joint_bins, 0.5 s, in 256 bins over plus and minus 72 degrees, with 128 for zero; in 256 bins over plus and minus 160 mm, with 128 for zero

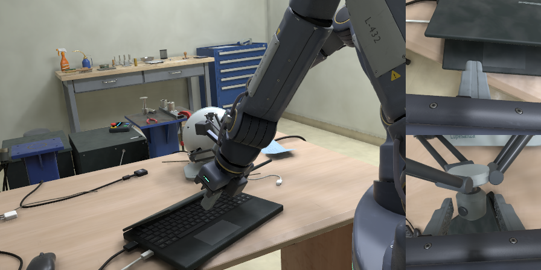R joints 58 43 34 83 -15 35 36, 554 -446 867, 48 25 -84, -78 -33 -54, 56. L joints -59 48 -33 117 -32 -3 42, 464 -38 896, 52 -24 -82, -43 -90 0, 0. Torso joints 505. Camera 184 670 1262, 35 -89 -27, -94 -34 -8

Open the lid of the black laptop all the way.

129 125 128 129 128 130 128 130 131 132 129 124 128 127 128 0 128
